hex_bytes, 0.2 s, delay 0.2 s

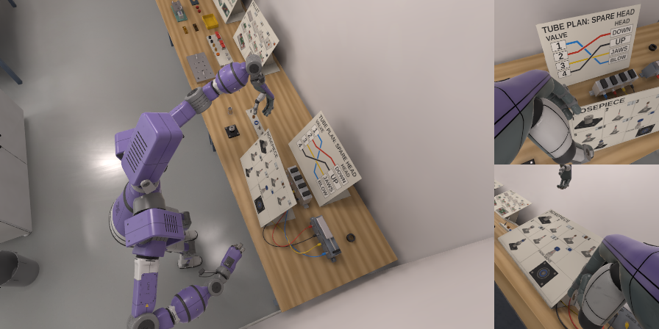R -14 1381 275, 34 77 54, 41 -64 65, 0, tips 21 44 80, 17 47 124, 6 44 75, -10 40 66. L 88 1100 829, -27 77 -58, -84 -49 -25, 47, tips 15 -16 125, 21 -78 125, 4 -78 125, -12 -78 122. Base. Camera 1514, 2 89 45, 100 -2 0

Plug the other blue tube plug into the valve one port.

done
